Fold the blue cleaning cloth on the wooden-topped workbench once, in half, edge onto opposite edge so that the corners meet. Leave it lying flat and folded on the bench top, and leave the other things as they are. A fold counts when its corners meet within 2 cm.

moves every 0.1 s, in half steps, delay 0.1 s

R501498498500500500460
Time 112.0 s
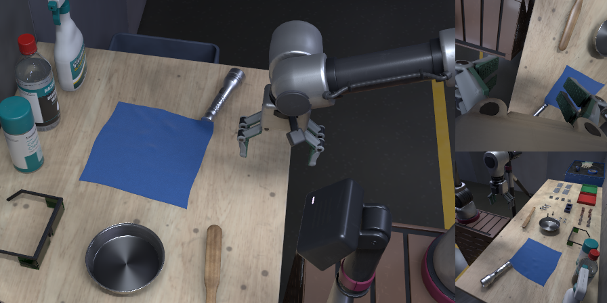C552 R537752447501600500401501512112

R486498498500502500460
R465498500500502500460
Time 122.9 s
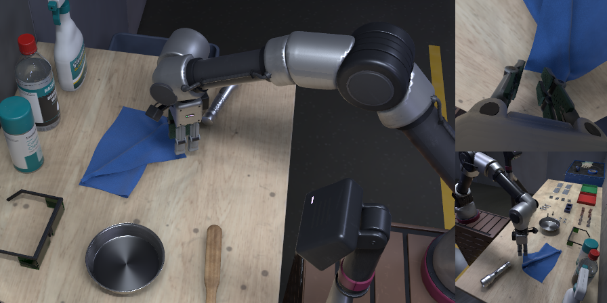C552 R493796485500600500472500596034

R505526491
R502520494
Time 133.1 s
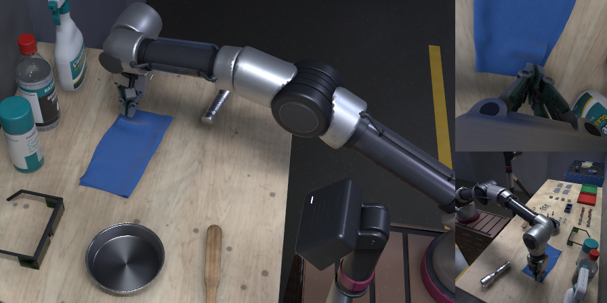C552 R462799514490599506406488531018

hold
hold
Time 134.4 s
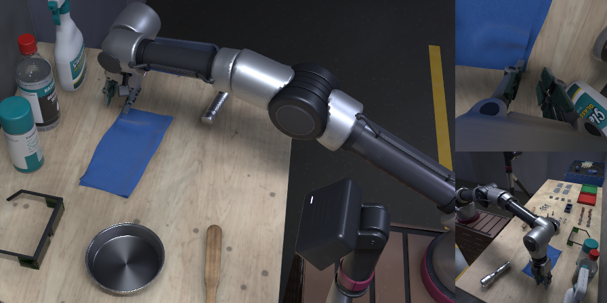C552 R455800519479597512407476530034

hold
R505468491
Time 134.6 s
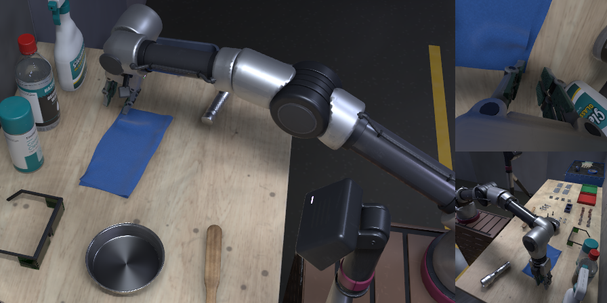C552 R455800519479597512408476530034

R509436484499500498500
R507408469
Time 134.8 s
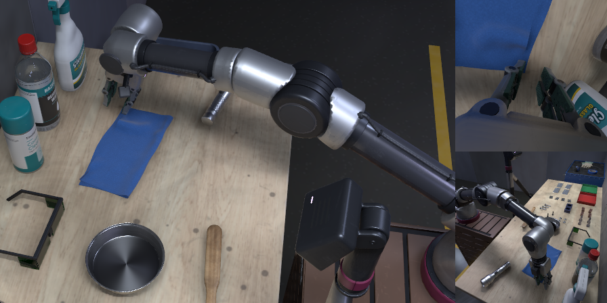C552 R455796518479597512408476530034

R504406457497500495500
R499406439495500494500
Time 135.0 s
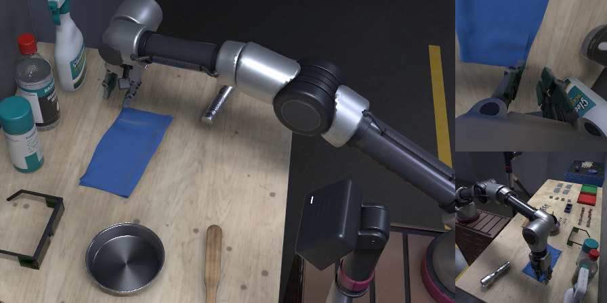C552 R456787515480597511407477530034

R495420427493500494500
R493434410493500494500
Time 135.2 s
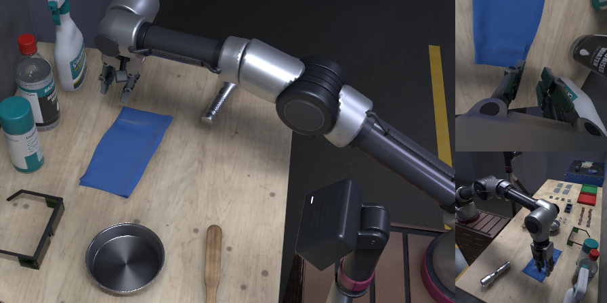C552 R455778508482598509407480530034

R493450404495500494500
R494464396495500494500
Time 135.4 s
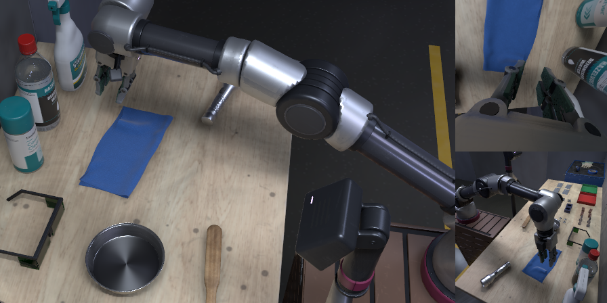C552 R454772499484598507406482530034

R494480394495500494500
R495492407495500494500
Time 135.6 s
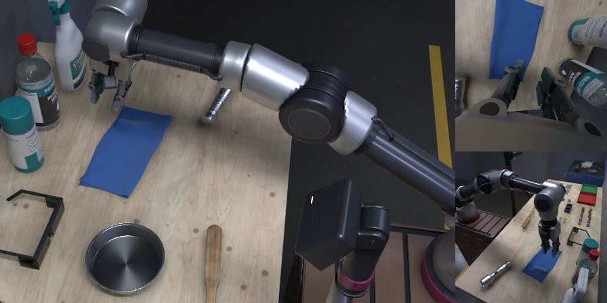C552 R453769489486599506406484531034

R497498426
R499500454497500497500
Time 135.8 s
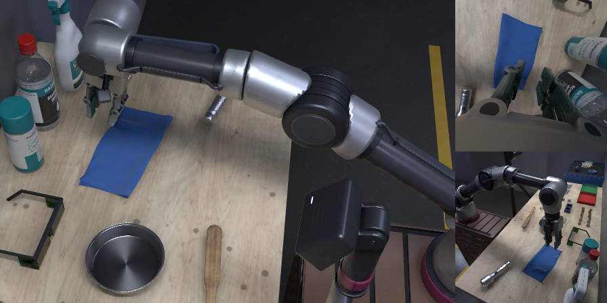C552 R452769480487599505406486531034

R502498471
R502500488
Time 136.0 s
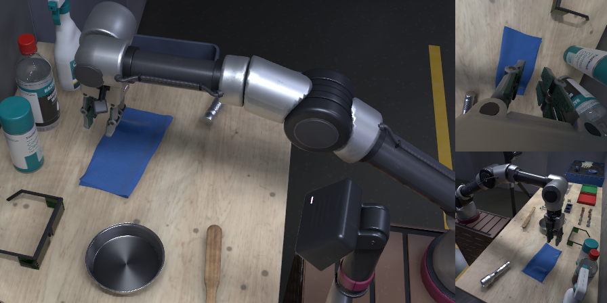C552 R452769475488599504406488531034

hold
hold
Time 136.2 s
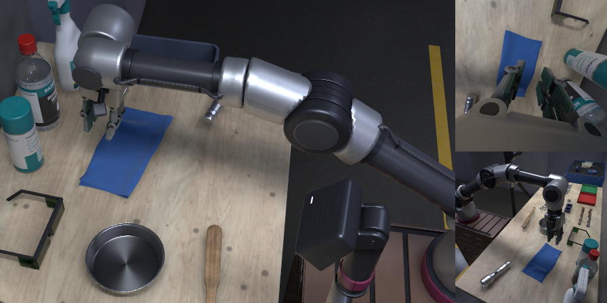C552 R452769475488599504406488531034

hold
hold
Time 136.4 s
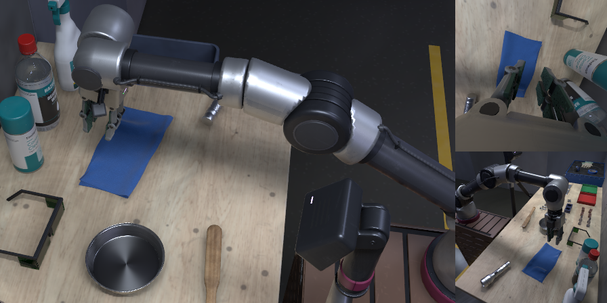C552 R452769475488599504406488531034

hold
hold
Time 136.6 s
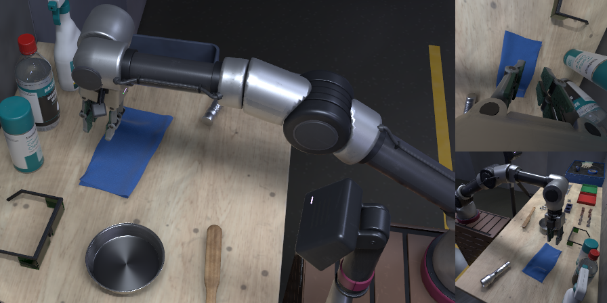C552 R452769475488599504406488531034

hold
hold
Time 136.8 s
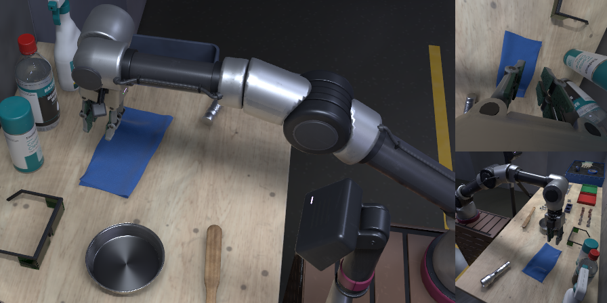C552 R452769475488599504406488531034

hold
hold
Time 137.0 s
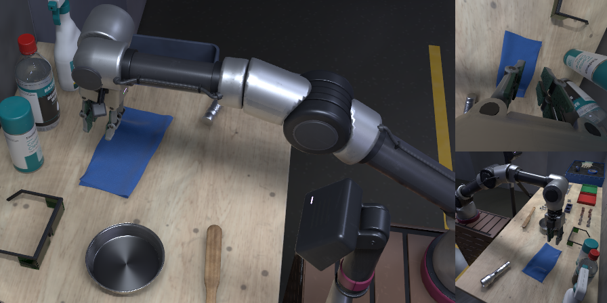C552 R452769475488599504406488531034

done
